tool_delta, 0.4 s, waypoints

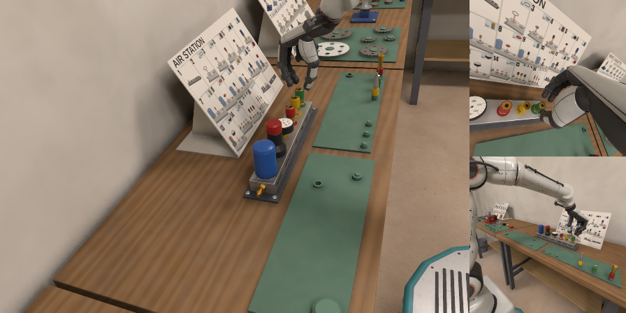R 118 488 1001, 0 100 0, -63 0 77, 32, tips 21 39 176, 34 93 178, 9 93 178, -14 57 94, -31 55 84. Base. Camera 598, -8 58 81, 99 13 0

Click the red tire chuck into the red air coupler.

R496499497500500499501t499500500i500501500m500501500r500500499l501499499 B500500500
